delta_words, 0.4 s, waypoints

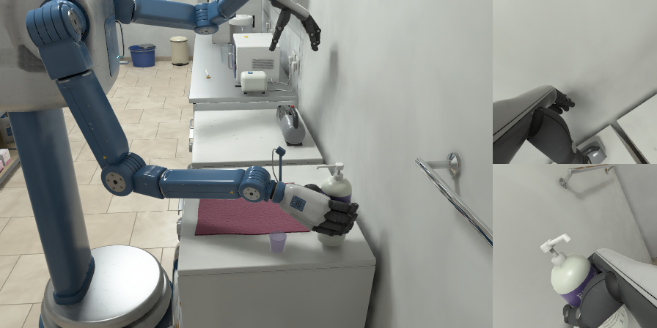R 295 696 1076, 84 34 43, 45 0 -89, 42, tips 20 30 175, 29 94 177, 6 93 176, -18 105 172, -39 117 155. L 181 372 1669, 0 100 0, -100 0 -8, 136, tips 21 15 175, 30 -149 177, 6 -149 178, -18 -150 173, -40 -147 146. Camera 828, 0 47 89, 100 0 0

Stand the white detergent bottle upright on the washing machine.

R left 2 up 19 away 5 tipaway 0 close 15t504524496i500486497m500494498r500495499l500500500 L left 2 up 1 away 3 tipaway 0
